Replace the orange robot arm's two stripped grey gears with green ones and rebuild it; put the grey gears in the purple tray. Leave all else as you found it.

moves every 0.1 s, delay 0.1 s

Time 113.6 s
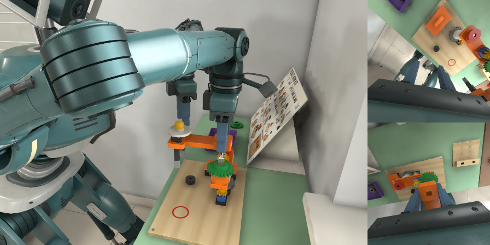C525 R521575379502600500473501404040e476518318 L499582426501600500525500403046e507530500

hold
R501500500
hold
hold
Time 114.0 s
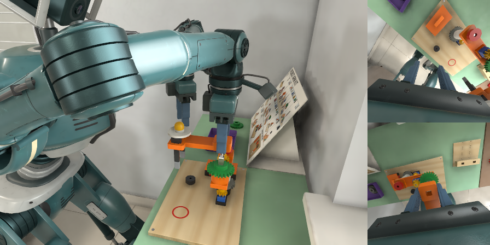C525 R521576379502600501473501404040e476518318 L499582426500600500525500403046e508530500

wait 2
R500500500499500501500
R499502500
R498504501499500502500
R498506501
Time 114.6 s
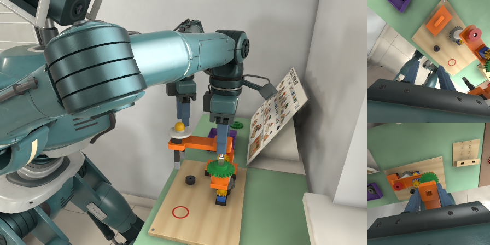C525 R521577379501600500473500404040e476518319 L499582426500600500525500403046e508530500

R499506501
R500506501
R501505501
R500506500
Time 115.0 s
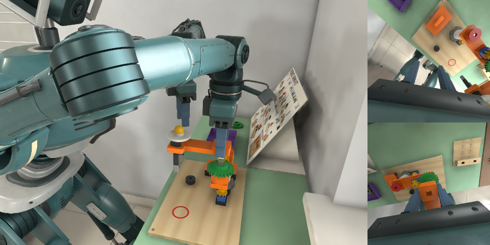C525 R521579380500600499473499404040e477519319 L499582426500600500525500403046e508530500

R500505500
R499505500
R499504500
R500504500
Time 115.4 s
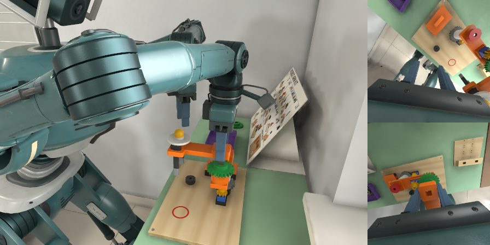C525 R521582380500600499473499404040e478520319 L499582426500600500525500403046e508530500

R500504500
R500505500
R499506500
R499508501
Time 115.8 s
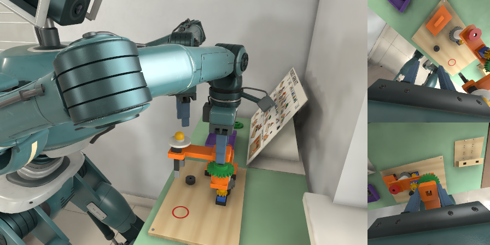C525 R521583379500600499473499404040e478521319 L499582426500600500525500403046e508530500

R499506501
R499505501
R499506501
R499506502e501499503
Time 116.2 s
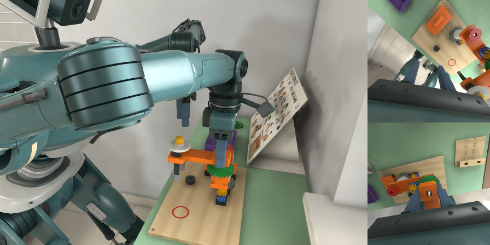C525 R521586379500600499473499404040e478522319 L499582426500600500525500403046e508530500

R500505502
R500503502
hold
hold
R500500501
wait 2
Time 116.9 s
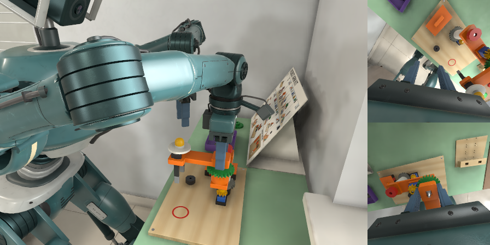C525 R521587379500600499473499404040e478522319 L499582426500600501525500403046e508530500

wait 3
R500501502500499500514
R500501502500499500511
hold
hold
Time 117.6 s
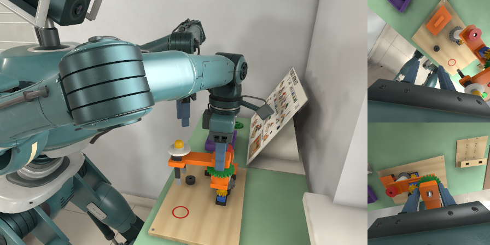C525 R521587380500600499474499403051e479522319 L499582426500600500525500403046e507530500

R500494499 L501506498
R500482499 L503519495
R497470496 L504534491
R488464489500500500505 L506547489
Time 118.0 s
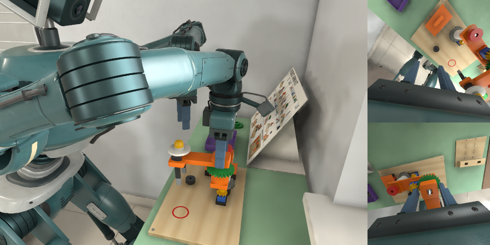C525 R521585380500600499474499403051e478521319 L499584425500600501525500403046e509531499

R476467480 L508555487
R464476472500500500497 L510558487e512526484
R457485468 L509551489
R456491466e463495462 L506538493
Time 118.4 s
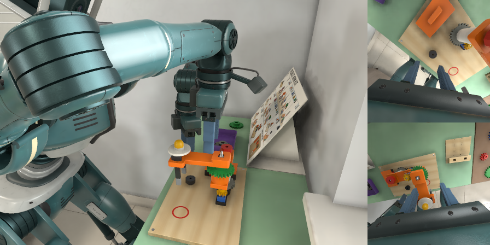C525 R512571372500600499474499403053e469515310 L503608420500600501525501403046e514542493

R456495466e461499464 L503523497
R454498466e458504464 L501513499
R454502467e458510465 L500506499
R456510468e459515468 L500502498
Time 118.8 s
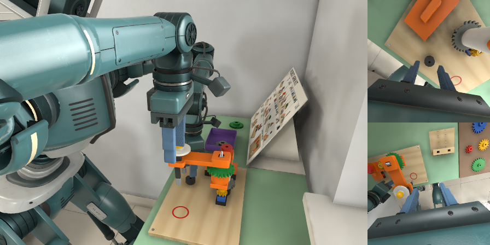C525 R492568358501600499474499403053e453515294 L504620418500600501525501403046e516548490

R465516475500501501500
R479519486
R491517494500500501500 L501500500
R497511497
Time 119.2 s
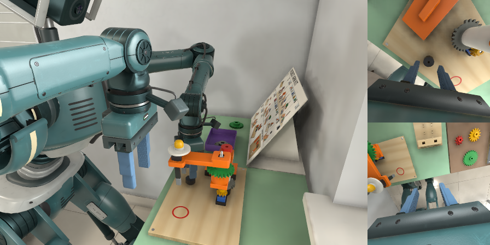C525 R478572348501600500473500404053e439521283 L504620417500600500525500403046e516548489

R499506498
R499503499
hold
hold
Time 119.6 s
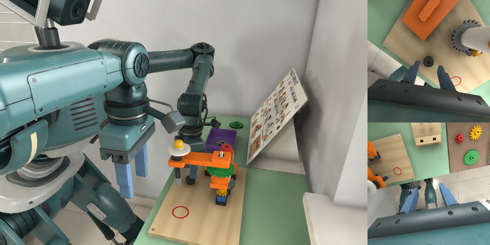C525 R477577346500600500474500404053e438523282 L504620417500600500525500403046e516548489

L500507501500499500500
L501514501500497500500
L501517501
L500515500
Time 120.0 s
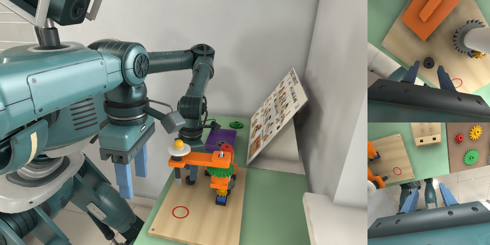C525 R477577346500600500474500404053e438523282 L504622417500600501526500403046e516550489

L500514500
L500512500
L500507500
L500503500
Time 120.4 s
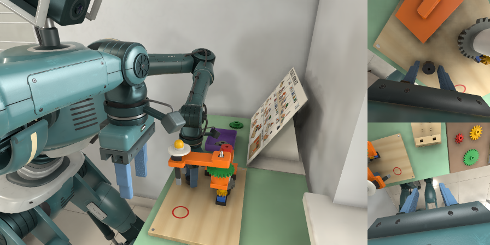C525 R477577346500600500474499404053e438523282 L505629417500600501528500404046e516553488

hold
L500500500500500500476
hold
hold
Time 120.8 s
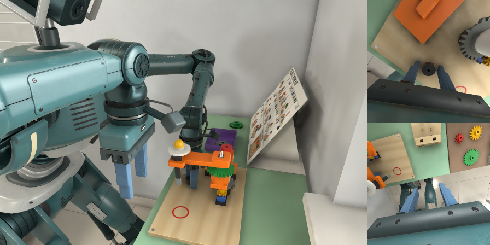C525 R477577346500600500474499404053e438523282 L505630417500600501528500404045e516554488

hold
hold
hold
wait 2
L499485500
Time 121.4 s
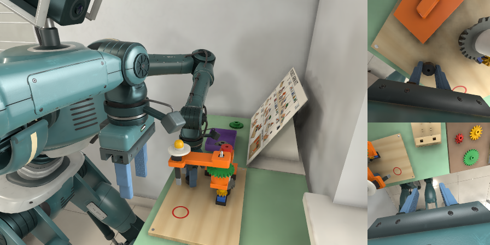C525 R477577346500600500474499404053e438523282 L505630417500600501528500404030e516554488

Re500500500 L499468499e499481503
L502453495500499500500e499473500
Re499499500 L505445490500498501500e500471497
L509443485500497501500e500470492
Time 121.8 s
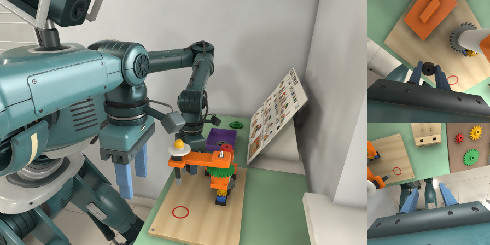C525 R477577346500600500474499404053e438523283 L505618417501600500528500404030e516547489

R500500500 L513445481500496500500
L516452474500495500500
L520457467500494500500
L523461461500493500500
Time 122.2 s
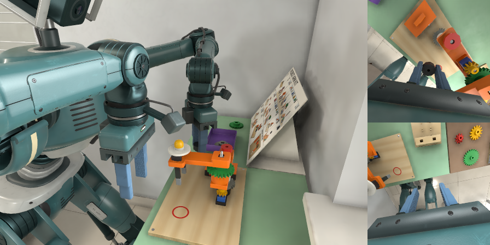C525 R477577346500600499474499404053e438523283 L511593407500600500535500406030e516535483

L524463457500492500500
L524469456500492500500
L523477460500492499500
L517490471499494499500
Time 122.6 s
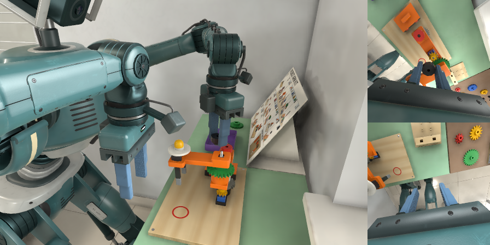C525 R477577346500600499474499404053e438523283 L521578389499600501545501411030e518528466

L510501483499497499500
L505506492
L503503497
L501501499500499500500
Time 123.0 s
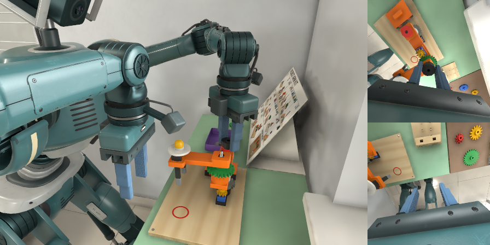C525 R477577346500600499474499404053e438523283 L525577382500600500549500413030e517528457

L500500499
hold
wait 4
L499500500
L497500499
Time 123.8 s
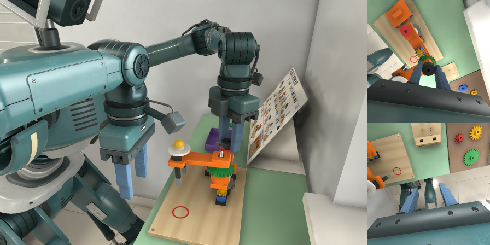C525 R477577346500600500474499404053e438523283 L525578381500600500550500413030e517528456

L495500498
L494500498
L495501498e499496498
L496501498
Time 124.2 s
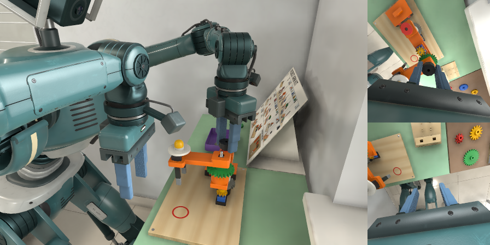C525 R477577346500600500474500404053e438523283 L523578381500600500550500413030e517528456

L496500497
L495501497
L495502498500496500500
L497502499500490500500
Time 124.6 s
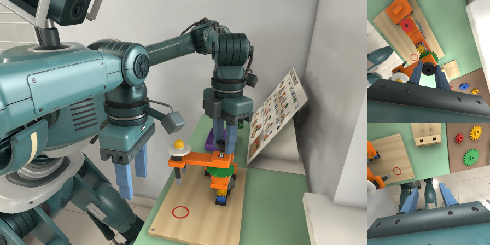C525 R477577346500600500474499404053e438523283 L521578380500600500550500413030e517527455

L499502500501485500500
L500503500501483500500
L500504500500482500500
L500505501500482500500
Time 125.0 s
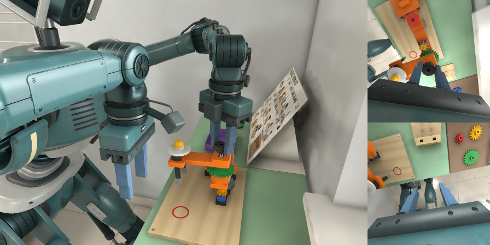C525 R477577346500600500474499404053e438523283 L521579380500600501566500425030e517526454

L500506501500482500500
L500507501500482500500
L500508501500486501500
L500510501
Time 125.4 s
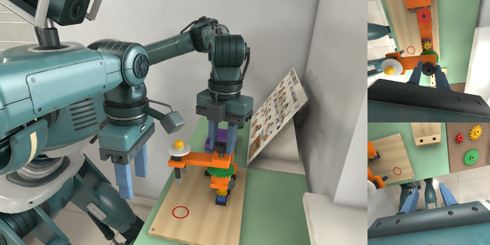C525 R477577346500600499474499404053e438523283 L521579379501600500583499445030e517525455

L500511501
L500500500500500500500
L500500501501500501500
hold
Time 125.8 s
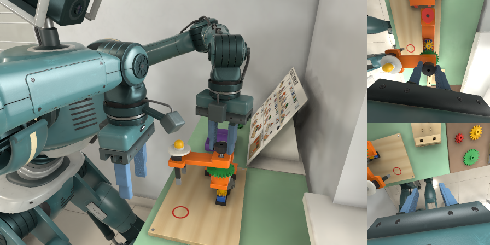C525 R477577346500600499474499404053e438523283 L521578380501600499586499450030e517525455

hold
hold
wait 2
L500499500
L500498500500502500500
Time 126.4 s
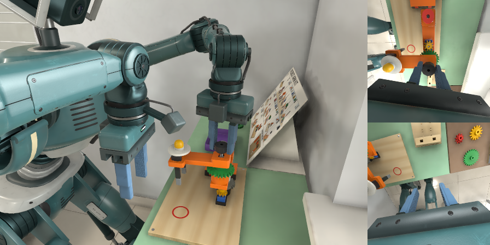C525 R477577346500600500474500404053e438523283 L521579380500600500586500450030e517525455

L501500500500508500500
L501502500500514500500
L501503500500517500500
L500503500500517500500
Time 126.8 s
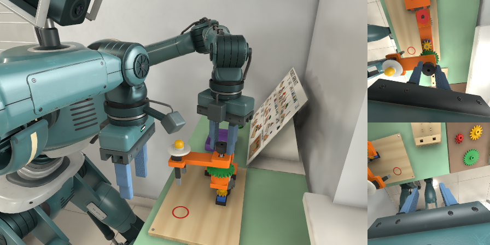C525 R477577346500600500474499404053e438523283 L521579380500600500578500438030e517526455

L500503500500517500500
L500503500500518500500
L500504499500518500500
L501504499500515500500
